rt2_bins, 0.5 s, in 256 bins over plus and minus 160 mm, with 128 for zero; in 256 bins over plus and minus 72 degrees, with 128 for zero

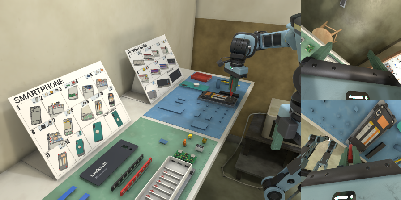R 321 -268 923, 1 1 -100, 54 -84 0, 11. L 290 389 1041, 0 0 -100, -25 97 0, 110. Base. Camera 529 855 1418, 16 -87 -46, -98 -17 0

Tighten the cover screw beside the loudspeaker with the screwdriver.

0 125 129 124 128 128 186 246 128 128 128 128 128 128 0 128 128 128
